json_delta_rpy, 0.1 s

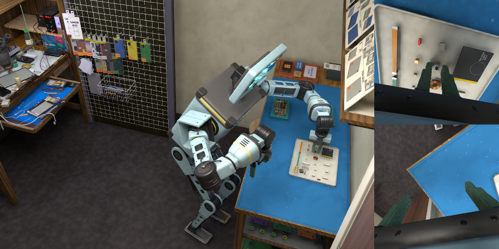R 389 -212 1057, 0 0 -100, 0 100 0, 110. L 514 260 877, 0 0 -100, 95 30 0, 19. Base. Camera 850 -1358 2329, -47 60 -65, 79 61 0

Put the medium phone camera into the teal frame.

{"left": {"grip": 0.15}}
